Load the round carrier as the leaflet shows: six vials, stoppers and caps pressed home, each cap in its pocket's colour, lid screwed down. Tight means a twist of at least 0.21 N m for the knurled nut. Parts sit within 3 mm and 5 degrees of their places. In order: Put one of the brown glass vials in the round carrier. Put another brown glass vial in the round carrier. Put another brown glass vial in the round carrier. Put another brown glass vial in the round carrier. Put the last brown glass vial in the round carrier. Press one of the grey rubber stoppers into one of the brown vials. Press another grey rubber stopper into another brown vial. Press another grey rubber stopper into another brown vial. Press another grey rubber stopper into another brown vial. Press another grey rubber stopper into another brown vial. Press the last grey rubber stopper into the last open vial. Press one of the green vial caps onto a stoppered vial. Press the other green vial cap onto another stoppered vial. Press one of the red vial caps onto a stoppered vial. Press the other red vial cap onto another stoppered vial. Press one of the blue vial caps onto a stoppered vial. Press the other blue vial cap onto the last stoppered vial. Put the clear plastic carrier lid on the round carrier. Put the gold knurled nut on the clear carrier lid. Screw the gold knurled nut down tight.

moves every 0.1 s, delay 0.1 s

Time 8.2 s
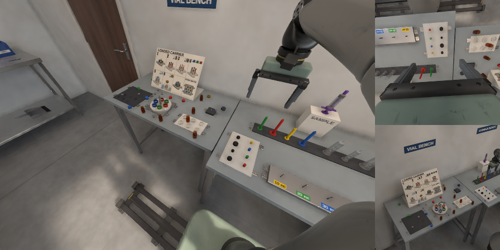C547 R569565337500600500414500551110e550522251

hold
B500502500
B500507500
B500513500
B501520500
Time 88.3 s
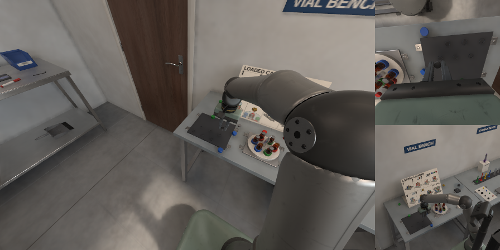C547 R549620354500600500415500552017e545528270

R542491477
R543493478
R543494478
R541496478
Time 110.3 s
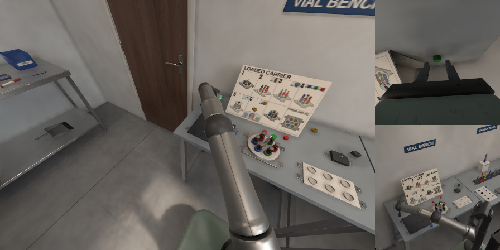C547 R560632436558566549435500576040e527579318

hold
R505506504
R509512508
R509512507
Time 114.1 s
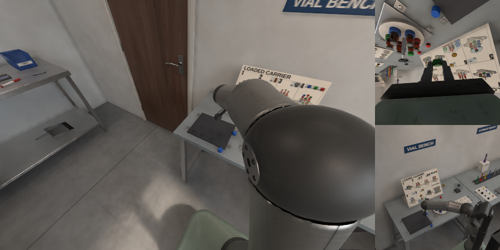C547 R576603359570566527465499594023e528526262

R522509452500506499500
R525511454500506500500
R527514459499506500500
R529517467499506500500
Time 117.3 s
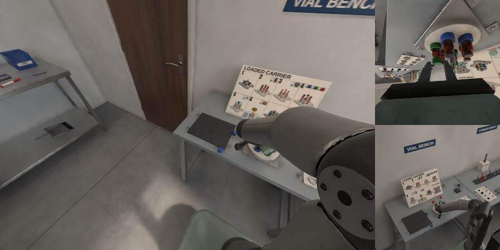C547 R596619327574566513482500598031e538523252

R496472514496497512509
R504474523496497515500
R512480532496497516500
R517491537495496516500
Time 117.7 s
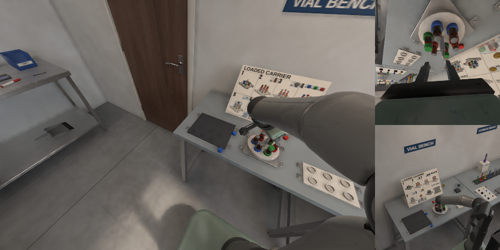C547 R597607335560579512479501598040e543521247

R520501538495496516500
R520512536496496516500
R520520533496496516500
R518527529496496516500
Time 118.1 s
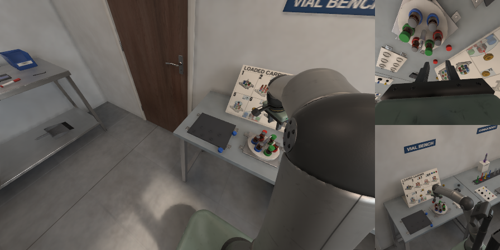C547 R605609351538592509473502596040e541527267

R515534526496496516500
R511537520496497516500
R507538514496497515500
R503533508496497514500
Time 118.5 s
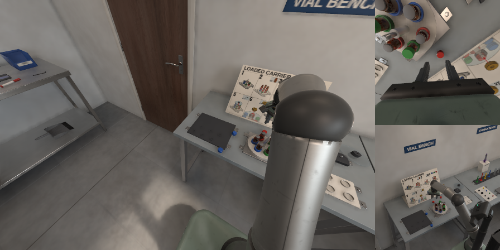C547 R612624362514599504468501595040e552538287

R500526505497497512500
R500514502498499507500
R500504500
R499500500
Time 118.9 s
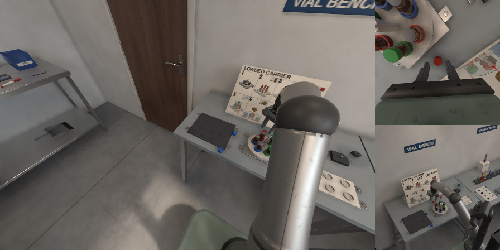C547 R612633364500600500465500594040e561545295

hold
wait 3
R499500500
hold
hold
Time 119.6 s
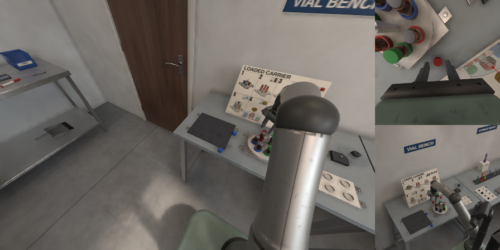C547 R612633364500600500465500594040e561545295

hold
R500508500
R500516500
R501512500
hold
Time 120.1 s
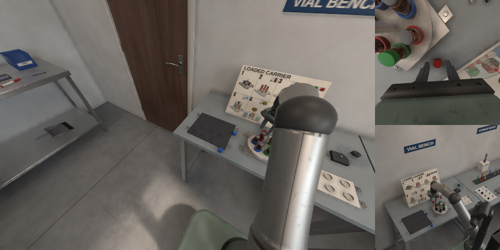C547 R612637364500600500465500594040e561546296

R500500500
hold
R500500500500499500475
hold
hold
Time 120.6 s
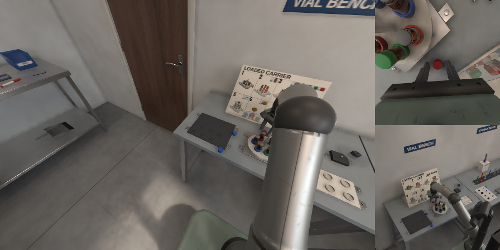C547 R612637364500600500464500593035e561547296

hold
R500498500
R499488499500501500491
R497476497
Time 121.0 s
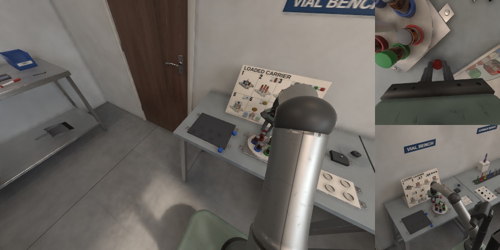C547 R612636364500600500464500593023e561546296

R492465492
R487461486
R480462478
R476468474
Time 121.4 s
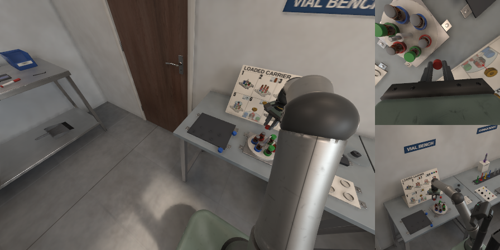C547 R607621359500600500465500594023e558540289

R477482475
R481497479
R489503488
hold
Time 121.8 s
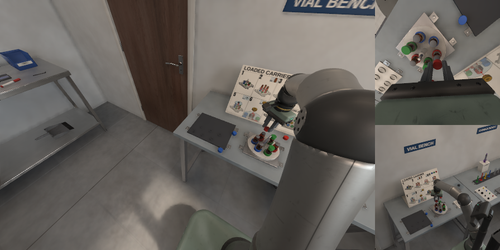C547 R598615349500600500465500594023e553531276

hold
hold
R499505500e496501503
R499510501
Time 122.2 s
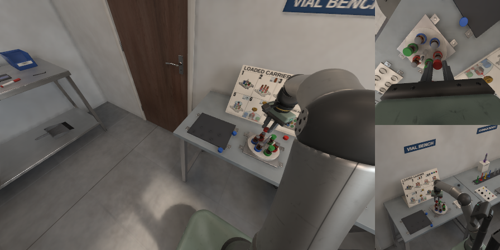C547 R598615349500600500465500594023e552531275

R500510501
R500509500
R500507500
R500506500
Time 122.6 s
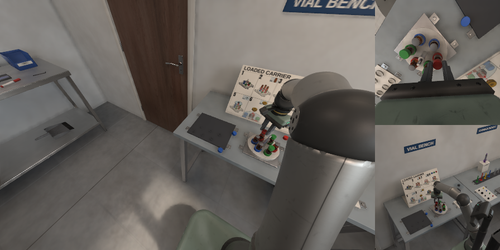C547 R597620349500600500465500594023e551532277

R500506500
R500506500
R500507500
R500507500
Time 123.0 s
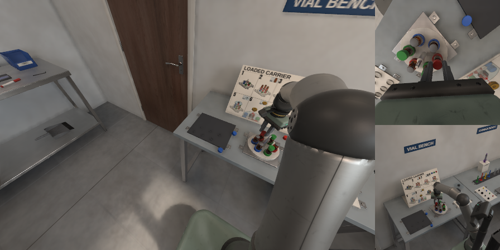C547 R597622349500600500465500594023e551532278

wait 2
R500503500
R500501500500500500515
R500500500500500500508
hold
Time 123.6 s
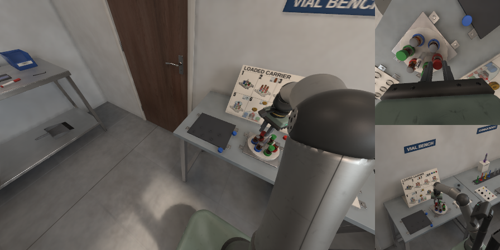C547 R597622349500600500465500594023e552532278

hold
R500498500
R501489500
R505480500500499500500
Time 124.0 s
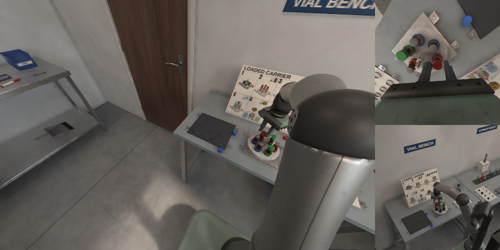C547 R597622349500600500465500594031e551532278

R517479501500498500500
R530485504500497500509
R540497506500497500500
R545508506500497500500
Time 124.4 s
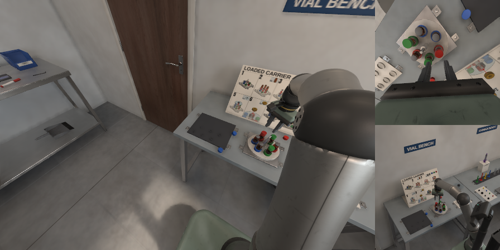C547 R605614350500600500462500593040e554532278

R546517505500496500500
R544523505500496500500
R539527505500497500500
R533529504501497499500
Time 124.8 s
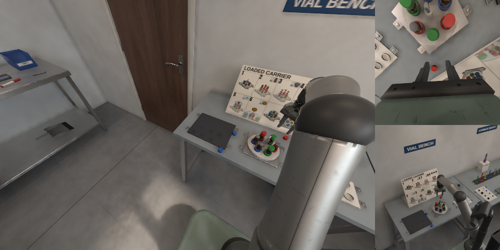C547 R625620352500600500457500590040e565541288

R525526503501497499500
R517522502500497500500
R508513501
hold
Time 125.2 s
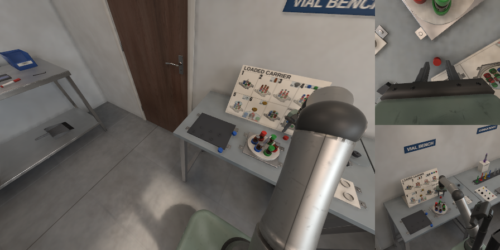C547 R636632354500600500453500588040e574548294

hold
hold
R500509500
R500516501
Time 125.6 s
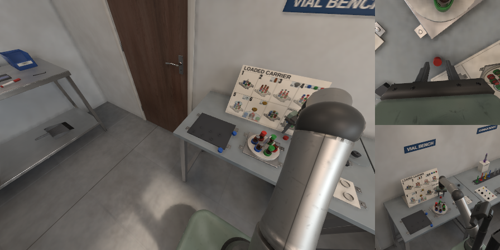C547 R637633354500600500452500588040e574548294

R500512501
hold
hold
hold
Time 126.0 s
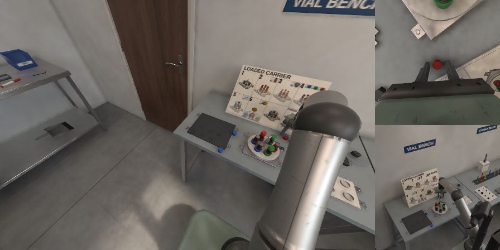C547 R637638354500600500453500588040e575550295

R501500500500500500475
hold
R500500500
hold
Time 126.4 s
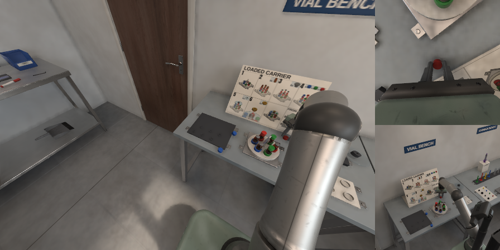C547 R637638354500600500453500588023e575550295

R500498500
R499491499500500500492
R497482497
R489477492
R482475487
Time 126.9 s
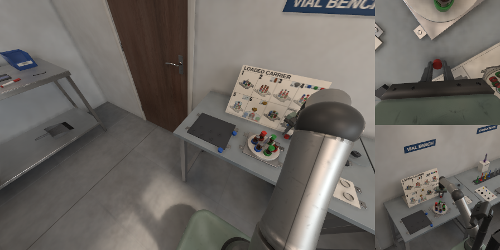C547 R636633353500600500452500588023e574548293

R475474483
R472475480
R469477478
R468479477
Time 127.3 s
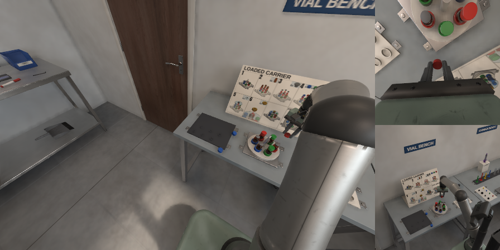C547 R626622346500600500452500588023e566538284

R469483478
R470488479
R474496482
R481502486
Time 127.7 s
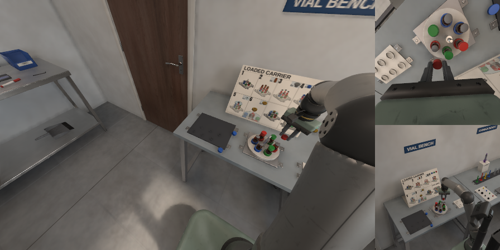C547 R612615336500600500453500588023e557528269

R490504493
hold
R500500500
hold
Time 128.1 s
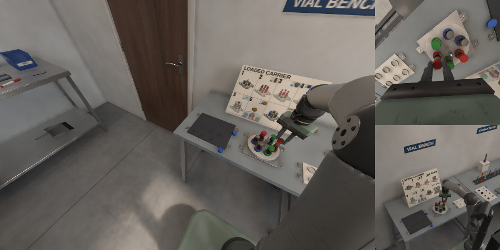C547 R607615332500600500453500588023e555526265

R500501500
R500505500
R500509500
R500510500
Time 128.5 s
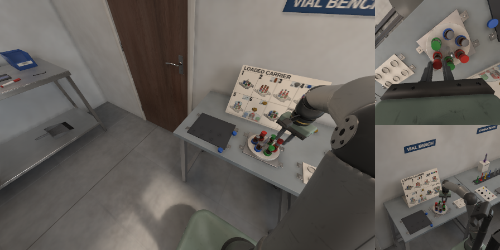C547 R607617332500600500453500588023e555526265

R500509500e497501505
R500507500
R500506501
R501506500
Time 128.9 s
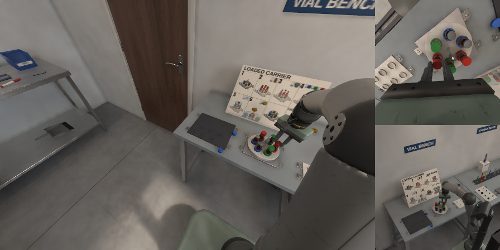C547 R607621332500600500453500588023e555527267

R500506500
R500506500
R500506500
hold
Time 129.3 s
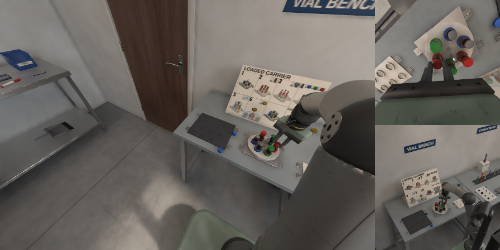C547 R607623333500600500452500588023e555528268

hold
R500503500
R500501499500500500514
R500500499500500500508
R500500500
hold
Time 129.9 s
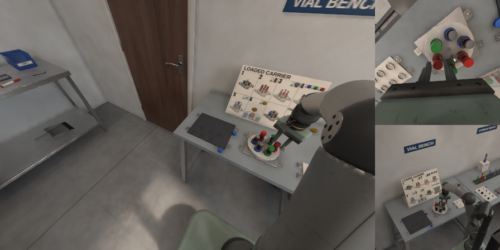C547 R607623332500600500452500588031e555527268

R500498500
R499489500
R498478500500499500500
R494469500500496500500
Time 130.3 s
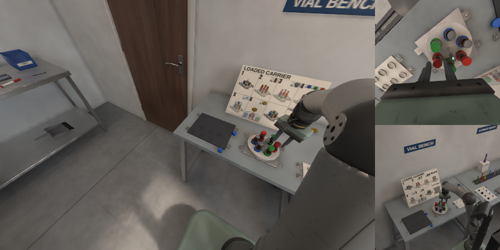C547 R607619332500600500452500588031e555527267

R487465500500494500509
R476467501500492500500
R465474501500491500500
R457490501500491500500
